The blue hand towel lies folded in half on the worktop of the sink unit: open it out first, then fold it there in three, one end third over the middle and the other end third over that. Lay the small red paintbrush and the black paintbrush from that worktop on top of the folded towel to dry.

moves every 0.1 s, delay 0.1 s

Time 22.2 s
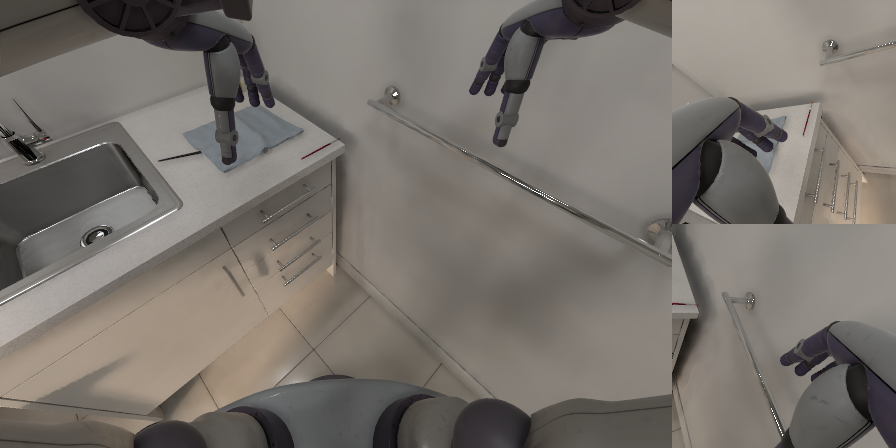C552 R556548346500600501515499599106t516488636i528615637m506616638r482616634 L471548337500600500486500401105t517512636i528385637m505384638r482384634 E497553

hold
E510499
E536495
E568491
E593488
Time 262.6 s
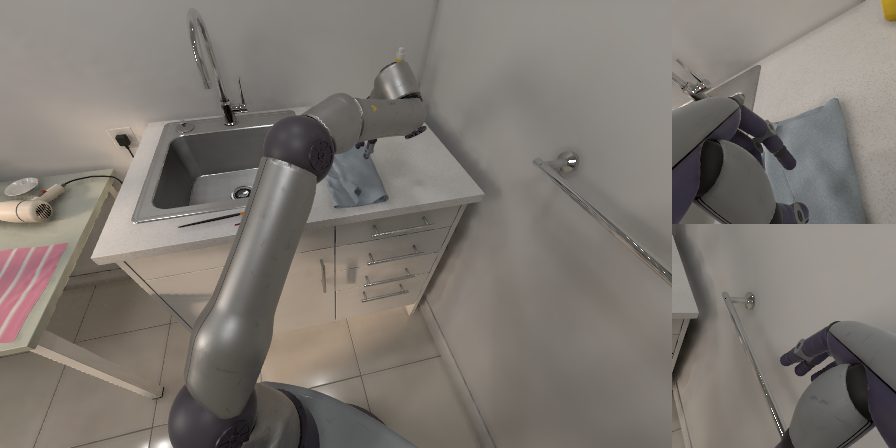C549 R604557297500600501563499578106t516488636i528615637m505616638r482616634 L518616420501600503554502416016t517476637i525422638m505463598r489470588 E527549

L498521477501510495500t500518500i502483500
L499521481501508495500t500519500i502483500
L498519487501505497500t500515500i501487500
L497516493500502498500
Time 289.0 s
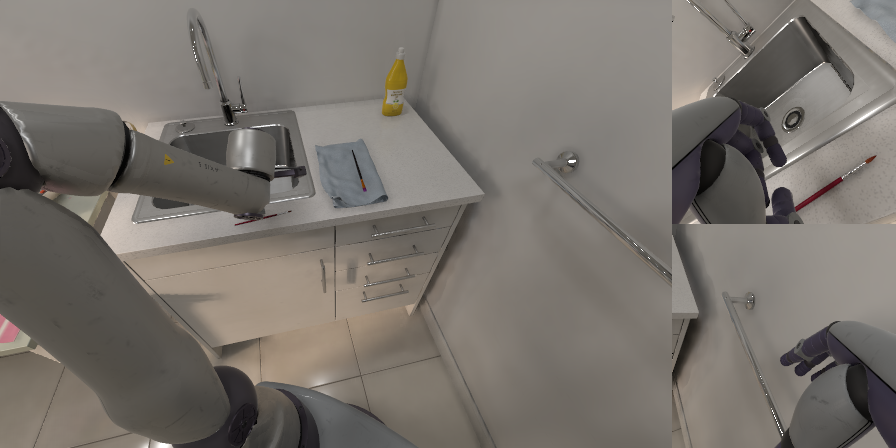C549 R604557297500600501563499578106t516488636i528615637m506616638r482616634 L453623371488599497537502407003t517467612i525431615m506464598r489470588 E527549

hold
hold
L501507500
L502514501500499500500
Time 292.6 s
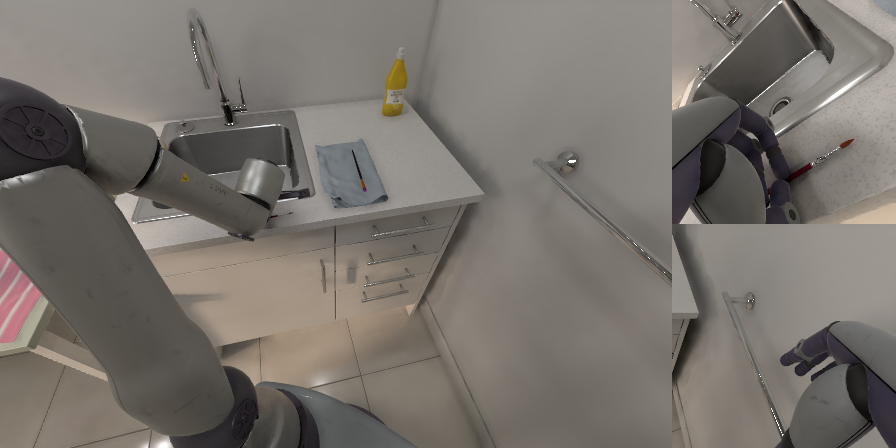C549 R604557297500600501563499578106t516488636i528615637m505616638r482616634 L454637371488599497538502407000t517459614i524443615m505464598r489470588 E527549

Lt501498497i500503497m500502495r500502495
Lt501496498m500502495
Lt500497499m500502495r500501495
L500501500i500503499m500502495r500501495
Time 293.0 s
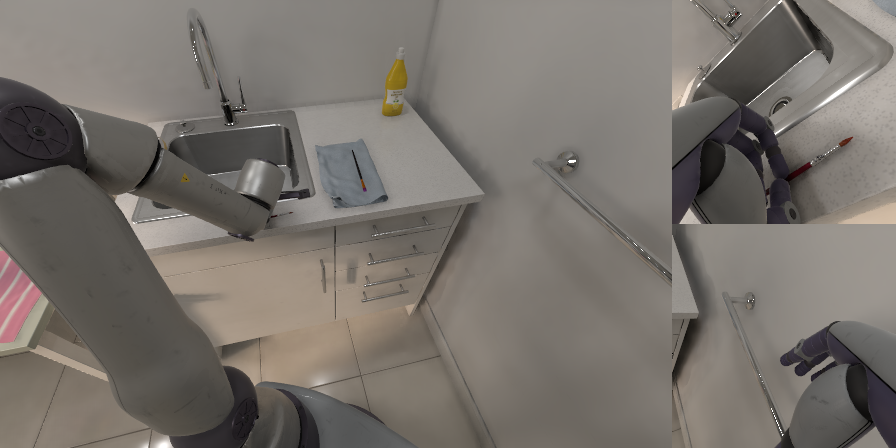C549 R604557297500600501563499578106t516488636i528615637m506616638r482616634 L454637371488599497538502407000t517459613i524444613m505465595r489471585 E527549

Lm500502495r500501495
Lt500498498m500502495r500501495
Lm500501495r500501495
hold
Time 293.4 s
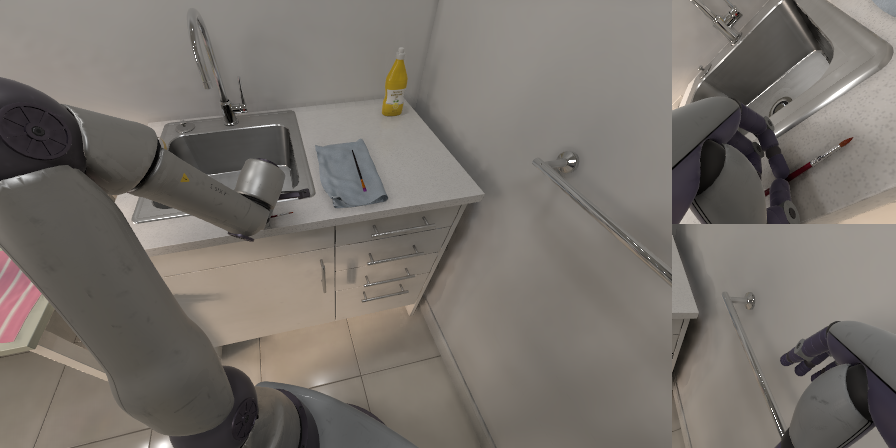C549 R604557297500600501563499578106t516488636i528615637m506616638r482616634 L454637371488599497538502407000t517459613i524444614m505468588r489472578 E527549

Lm500500497r500500497
Lm500500497r500499497
L500500500
hold
L500498501
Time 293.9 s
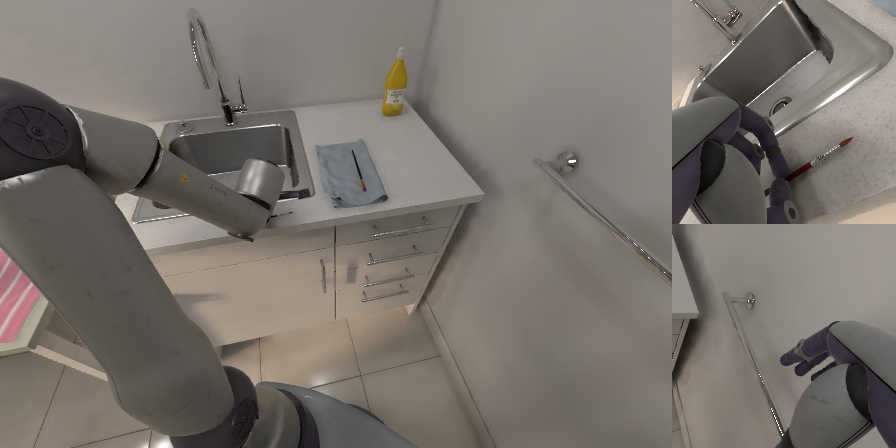C549 R604557297500600501563499578106t516488636i528615637m505616638r482616634 L454637371488599497538502407000t517459613i524444614m506468583r489472573 E527549

L500496501
L500492500
L500488500
L500483500
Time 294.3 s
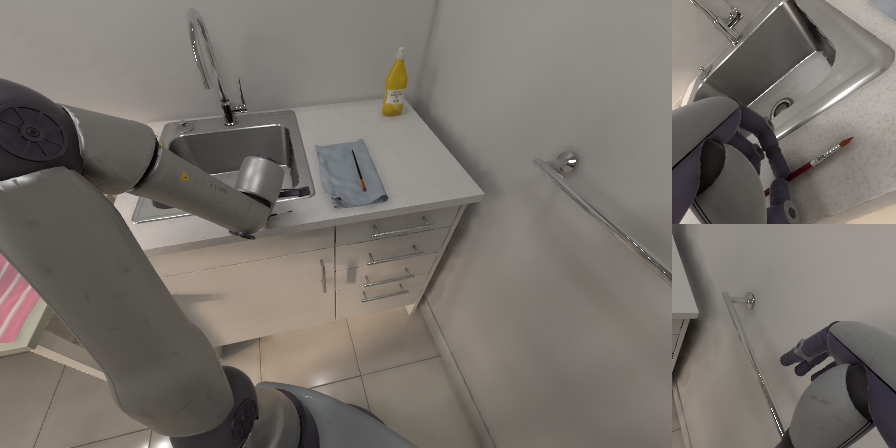C549 R604557297500600501563499578106t516488636i528615637m506616638r482616634 L454635371488599497538502407000t517459613i524444614m506468582r489472572 E527549

L500480500
L500481500
L500485500
L500492500
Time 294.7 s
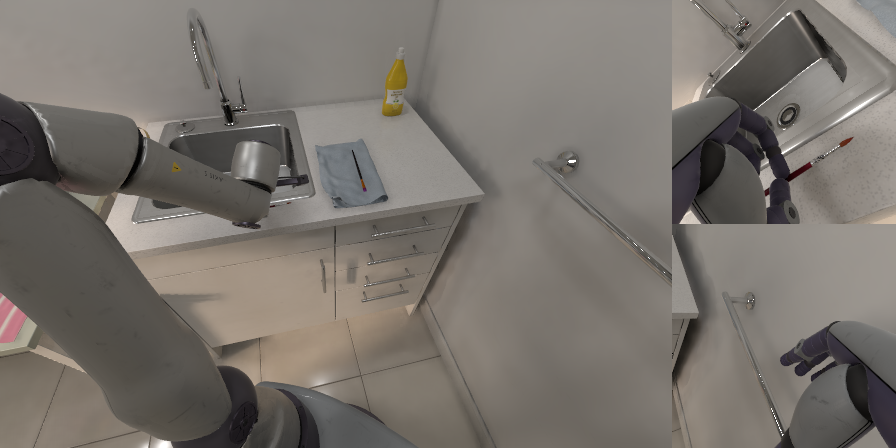C549 R604557297500600501563499578106t516488636i528615637m505616638r482616634 L454627372488599497538502407000t517459613i524444614m505468582r489472572 E527549

L500496500
hold
hold
hold
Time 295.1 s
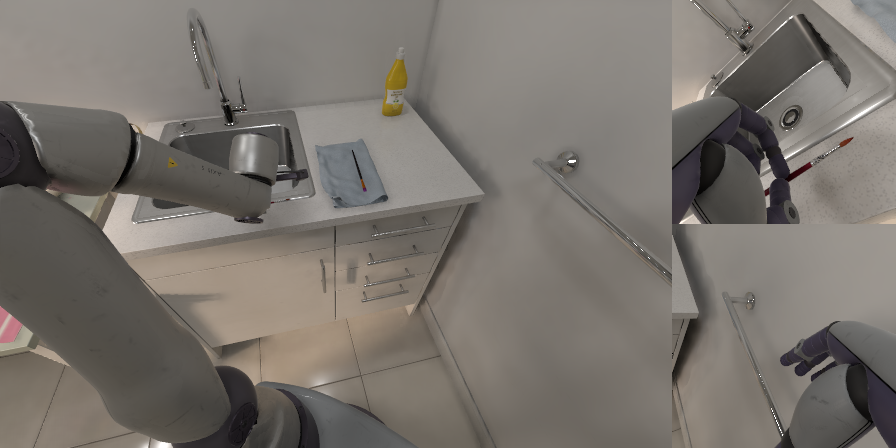C549 R604557297500600501563499578106t516488636i528615637m505616638r482616634 L454625371488599497538502407000t517459613i524444614m505468582r489472572 E527549

L504499502500503500500
L508498504501506500500
L514496507501510500500
L519495510500515500500
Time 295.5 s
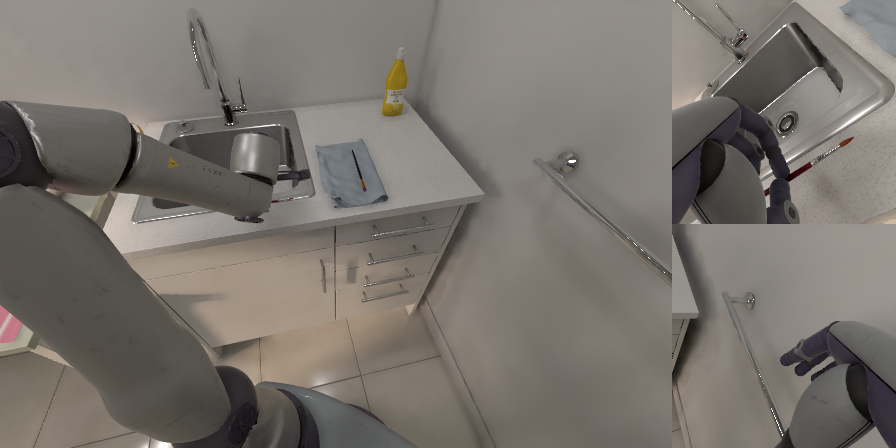C549 R604557297500600501563499578106t516488636i528615637m505616638r482616634 L456624373488599499532503405000t517459613i524444614m506468582r489472572 E527549

L522494511500517500500
L523494512500518500500
L524494512500519500500
L524493512500519499500
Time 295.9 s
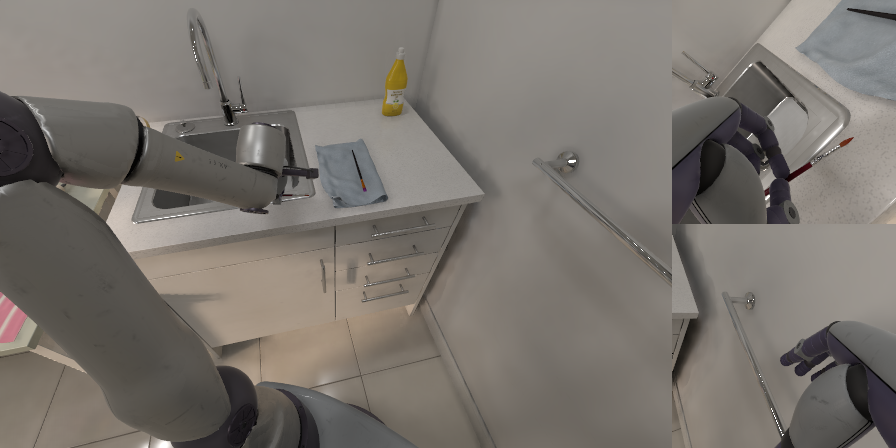C549 R604557297500600501563499578106t516488636i528615637m506616638r482616634 L466621378487599502506502400000t517458613i524444614m505468582r489472572 E527549

L524493512500518499500
L523493513500518499500
L522494513501518499500
L521496515501519500500
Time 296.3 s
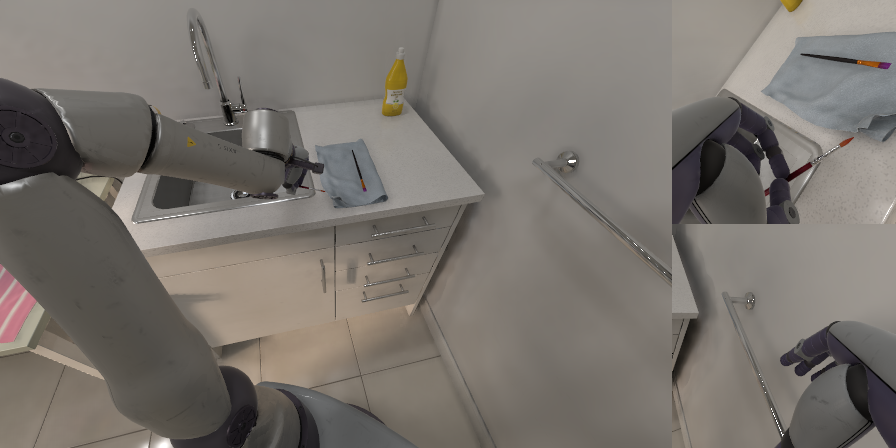C549 R604557297500600501563499578106t516488636i528615637m506616638r482616634 L475619383489599504481502402000t517458613i524444614m506468582r489472572 E527549

L519498517500519500500
L517499519500518499500
L515500520500518499500
L514501520501518500500
